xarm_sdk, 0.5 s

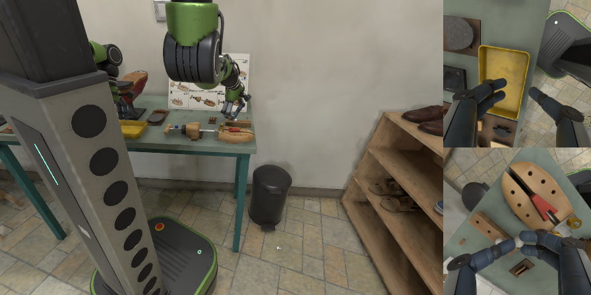R 453 -126 863, 3 0 -100, -98 22 -3, 6, tips 0 -11 129, 12 12 130, -12 12 130. L 148 220 882, 15 8 -98, -85 -50 -17, 36, tips 0 27 145, 12 -25 146, -12 -26 146. Base. Camera -292 -503 1265, 72 42 -56, 52 -86 2
right.set_servo_cartesian([453.5, -125.8, 863.5, -178.2, 0.3, -102.5])
right.set_gripper_position(38)
right.move_thumb(0.0, -11.1, 128.9)
right.move_index(11.5, 11.5, 130.3)
right.move_middle(-11.5, 11.8, 130.3)
left.set_servo_cartesian([147.6, 220.3, 881.5, -170.0, -0.3, -59.2])
left.set_gripper_position(241)
left.move_thumb(0.0, 27.0, 145.2)
left.move_index(11.5, -25.2, 146.2)
left.move_middle(-11.5, -26.3, 146.3)
base.move(0.0, 0.0, 0.0)

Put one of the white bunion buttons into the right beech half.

right.set_servo_cartesian([414.8, -168.1, 863.7, -178.2, 0.0, -102.5])
right.set_gripper_position(0)
right.move_thumb(0.0, -7.5, 127.2)
right.move_index(11.5, 7.4, 128.0)
right.move_middle(-11.5, 6.6, 127.2)
left.set_servo_cartesian([147.6, 220.5, 881.5, -170.0, -0.3, -59.2])
left.move_thumb(0.0, 27.1, 145.2)
left.move_index(11.5, -25.5, 146.3)
left.move_middle(-11.5, -26.4, 146.2)
base.move(0.1, 0.0, 0.0)
